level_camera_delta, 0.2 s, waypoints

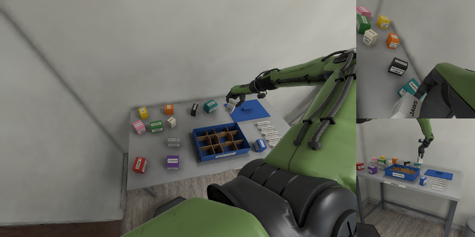R 315 529 521, 0 100 -1, -78 1 63, 23, tips 15 20 124, 15 72 125, 6 44 67, -10 41 59. Base. Head -25 52. Camera 699, 0 79 61, 100 0 0

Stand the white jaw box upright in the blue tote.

R508495490501499500486t500505499i500495499m500500500r500500501 B436503448 E502500
